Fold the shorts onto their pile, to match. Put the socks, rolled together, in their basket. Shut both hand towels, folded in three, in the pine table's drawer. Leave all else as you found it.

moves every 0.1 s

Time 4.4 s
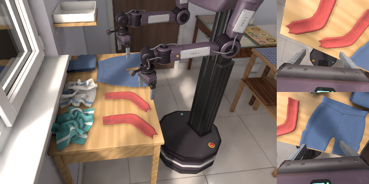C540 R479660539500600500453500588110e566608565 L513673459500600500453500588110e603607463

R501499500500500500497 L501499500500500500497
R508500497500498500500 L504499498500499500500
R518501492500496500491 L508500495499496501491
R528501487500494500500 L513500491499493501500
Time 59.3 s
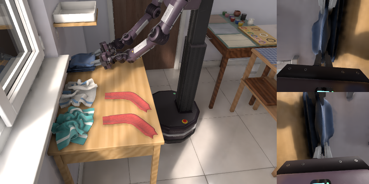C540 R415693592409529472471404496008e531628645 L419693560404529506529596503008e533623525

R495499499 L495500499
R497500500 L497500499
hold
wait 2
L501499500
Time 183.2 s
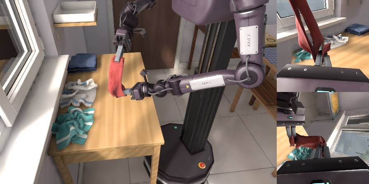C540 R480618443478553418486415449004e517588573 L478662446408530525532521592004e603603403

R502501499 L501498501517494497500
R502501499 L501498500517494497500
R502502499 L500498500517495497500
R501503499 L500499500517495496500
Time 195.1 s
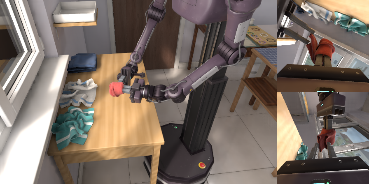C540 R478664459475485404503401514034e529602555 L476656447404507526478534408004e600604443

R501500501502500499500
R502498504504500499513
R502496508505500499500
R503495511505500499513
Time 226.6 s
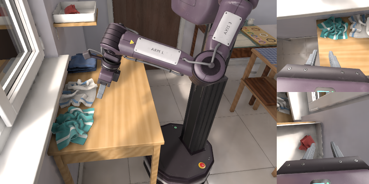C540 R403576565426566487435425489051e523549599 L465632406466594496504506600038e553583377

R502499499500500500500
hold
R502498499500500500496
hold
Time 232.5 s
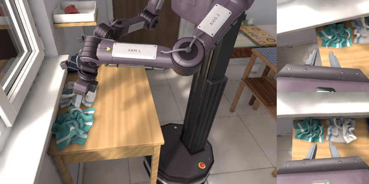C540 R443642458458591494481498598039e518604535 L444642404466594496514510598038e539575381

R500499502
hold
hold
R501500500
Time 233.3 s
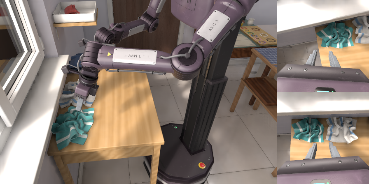C540 R443648459458591494481498598039e518608535 L444648404466594496514510598038e539579381

R501525500e499521499 L501525501e499521502
R501524500e499520498 L501523501e499521502
R501520501e499520498 L502520501e499520501
R501518501e499520498 L501518500e499519501
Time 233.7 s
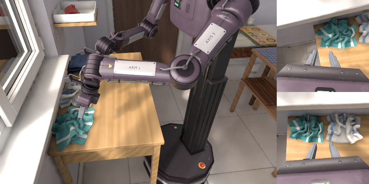C540 R443659458458591494481498598039e518617536 L444659404466594496514510598038e539589381

R501518500e499520497 L501517500e498519501
R501518500e499520497 L501518501e498519501
R501519500e499520498 L501519500e498519501
R501520501e499520498 L501520500e499519501
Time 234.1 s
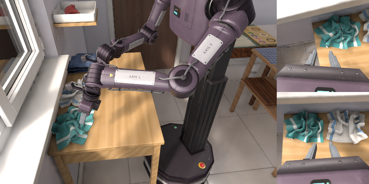C540 R443667458458591494481498598039e518626536 L444668404466594496514510598038e539598381

R501518501e499520498 L501518500e499519501
R501513501e499520497 L501512501e498518500
R501505500e499512497 L501505501
hold
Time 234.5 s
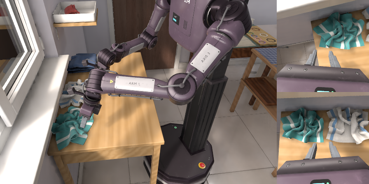C540 R443672458458591494481498598039e518634535 L443672404466594496514510598038e539605381

hold
hold
hold
R500506499499501499503 L500505498501501500500
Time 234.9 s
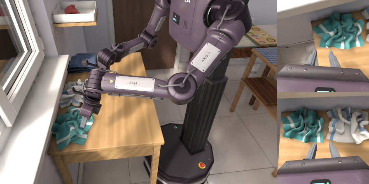C540 R443672458458591494482498598039e518634535 L443673404466594496515509598038e539605381

R499512497499502497497 L498511495502502500503
R498517495500502496500 L496516493503503499500
R497520495500502495495 L494518493504503498496
R497521496500503495500 L494520494504503498500
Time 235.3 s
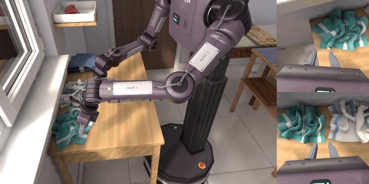C540 R442681456465593495485500599034e518634530 L441680401468595502519504598042e537604383

R498520496500503495500 L494521496504503499500
R497520497500502496500 L494521498503503499500
R497520497499501498500 L493522499
R496519496 L493522500
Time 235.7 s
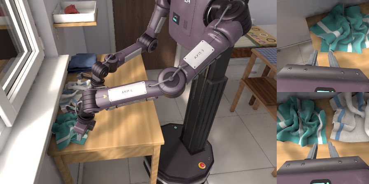C540 R440690454469595496488501599034e517634525 L437691399470595507522500597034e532604389

R495519497500500500500 L494522501500500500500
R495519498 L496520502
R495519498 L498518504
R496515499 L501512507
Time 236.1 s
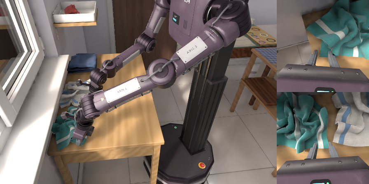C540 R437699453470595496488500599034e515633522 L435700400470595507522500597034e525602400

R498511500 L503505510
R500505500 L503501507
hold
hold
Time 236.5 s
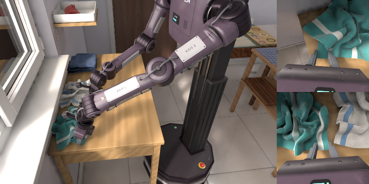C540 R437701453469595496488500599034e514632521 L435701403470595507522500597034e524602403

hold
hold
R501500499 L506498501
R502500498 L509498503
R502501498 L508500504
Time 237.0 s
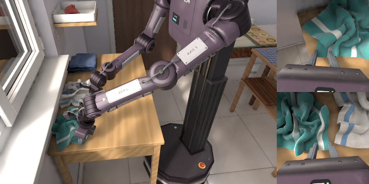C540 R437702452469595496488500599034e514632521 L436702403470595507522500597034e527604400

R502502498 L504500503
hold
hold
hold
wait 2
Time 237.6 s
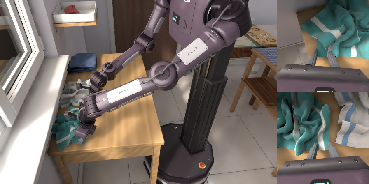C540 R437702452469595496488500599034e514632520 L436702404470595507522500597034e527605400

L504497501
hold
hold
hold
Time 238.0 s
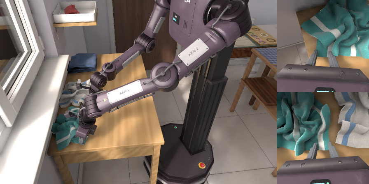C540 R437702452469595496488500599034e514632520 L437702404470595507522500597034e528605399

hold
hold
R501500501 L502499501
R500501501 L501501501
R500502501 L501501501
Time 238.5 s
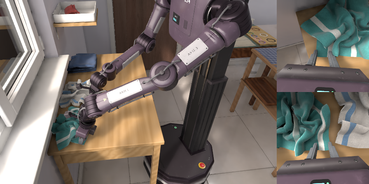C540 R437702452469595496488500599034e514632520 L436702404470595507522500597034e527605400

L502501501
L502501501
R500502500500500500495 L502501501500500500495
L502501501
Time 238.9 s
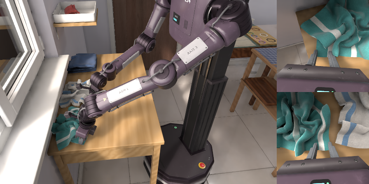C540 R437702452469595495488501599034e514632520 L436702404470595507522500597034e526604401

R500502501
hold
R500503501
hold
R501502501
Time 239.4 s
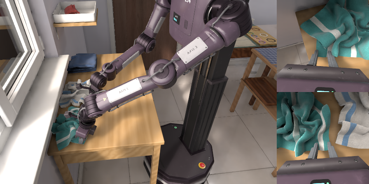C540 R437702452469595495488501599029e514632520 L436702404470595507522500597030e526604401

L502502500
hold
R501503501
L503501500
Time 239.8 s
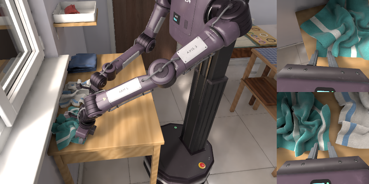C540 R437702452469595495488501599030e514632520 L436702404470595507522500597029e525604402

hold
R501503501500500500495 L502501500500500500495
hold
R501503501500500500495
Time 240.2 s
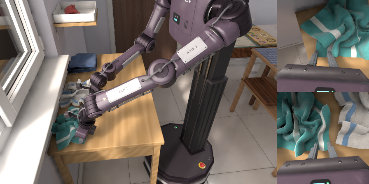C540 R437702452469595495487501599029e514632520 L436702404470595508523499597029e525604402

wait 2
L503502500
hold
L503501500
R501503501501500499500
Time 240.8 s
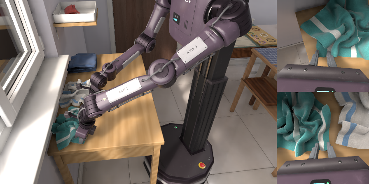C540 R437702451469595495487501599025e514632520 L436702404470595508523499597025e526604402

hold
L503502500
hold
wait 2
L503501500
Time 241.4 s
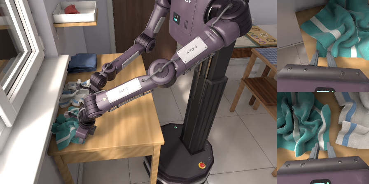C540 R437702451469595495487501599025e514632520 L436702404469595508522499597025e525604402

hold
hold
L503502500
hold
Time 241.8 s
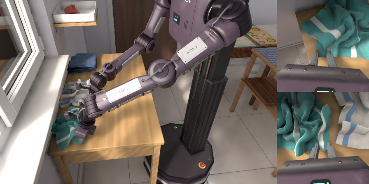C540 R437702451469595495487501599025e514632520 L436702404470595508522499597025e526604402

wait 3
L503501500
hold
hold
L503502500
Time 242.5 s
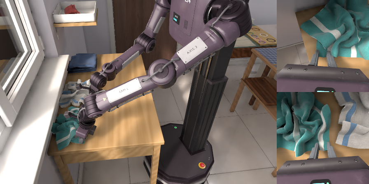C540 R437702451469595495487501599025e514632520 L436702404470595508523499597025e526604402

hold
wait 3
L503501500
hold
hold
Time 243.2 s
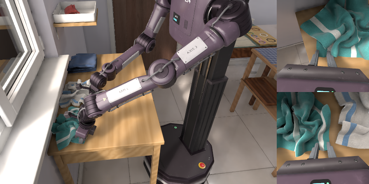C540 R437702451469595495487501599025e514632520 L436702404470595508523499597025e526604402

L503502500
hold
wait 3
L503501500
hold
